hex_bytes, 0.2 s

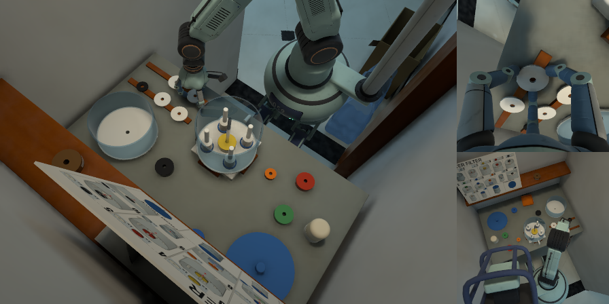R -61 901 620, 0 100 0, -60 0 -80, 48, tips 0 -33 146, 27 15 146, -28 16 146. Base. Camera 916, 5 91 42, 100 -6 0

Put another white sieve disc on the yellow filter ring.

800800800800800800C458008008008008008008107F47FC800800800
